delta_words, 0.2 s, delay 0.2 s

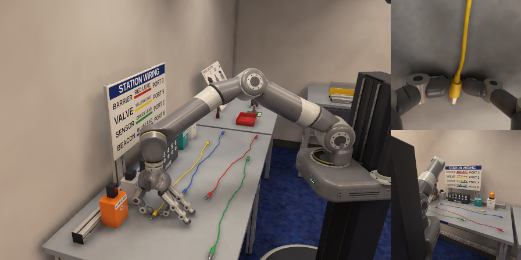R -136 696 883, 0 99 -11, 97 -3 -25, 13, tips 0 -19 157, 30 125 157, 0 17 160, -30 125 157. Base. Camera 699, 0 39 92, 100 -1 0

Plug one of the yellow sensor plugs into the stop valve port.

R right 2 down 4 near 1 tipaway 0 close 13t500504498i500497502m500490496r500497502 B500500500
